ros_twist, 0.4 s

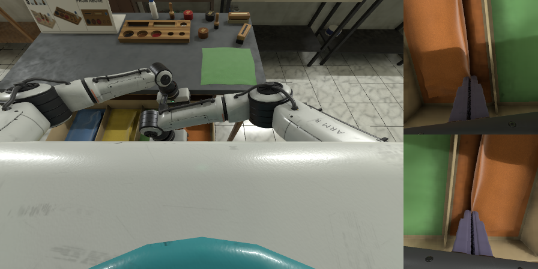R 311 88 671, 0 -20 -98, -1 -98 20, 2. L 492 87 673, 0 -19 -98, 0 98 -19, 2. Base. Head 0 66. Camera 130 0 1255, 41 0 -91, 0 -100 0

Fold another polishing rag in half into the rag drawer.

right_twist: {linear: {x: 0.000, y: 0.000, z: 0.000}, angular: {x: 0.00, y: 0.00, z: 0.00}}
right_gripper: {position: 0.015}
left_twist: {linear: {x: 0.000, y: 0.000, z: 0.000}, angular: {x: -0.02, y: 0.00, z: 0.00}}
left_gripper: {position: 0.015}
cmd_vel: {linear: {x: 0.000, y: 0.000}, angular: {z: 0.000}}
head: {pan: 0.00, tilt: 0.00}
